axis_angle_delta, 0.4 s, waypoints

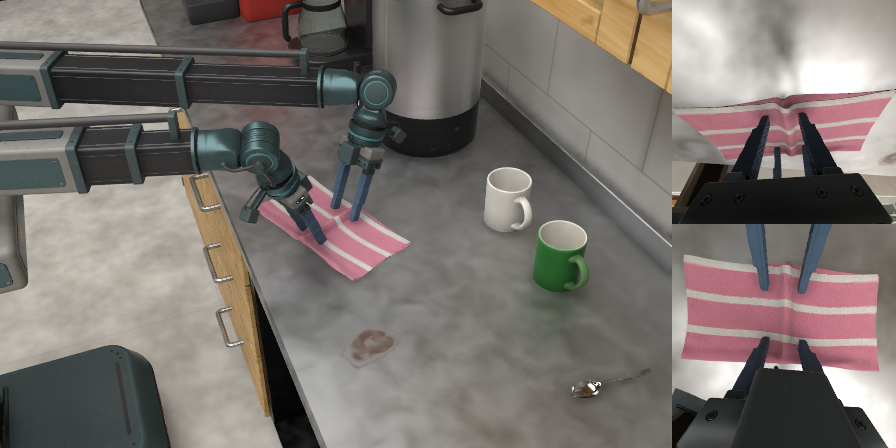R 643 -308 16, 35 13 -93, 35 -94 0, 42. L 725 -269 16, -35 -14 -93, 36 -93 0, 42. Camera 351 -1346 890, 24 74 -62, 94 -34 -4

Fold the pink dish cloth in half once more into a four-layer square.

right position: -0.3 -0.2 -0.1; rotation: -0.58 0.82 0.01 0.3; gripper: 2.3
left position: -0.3 -0.3 -0.1; rotation: -0.29 -0.96 -0.03 0.4; gripper: 2.3
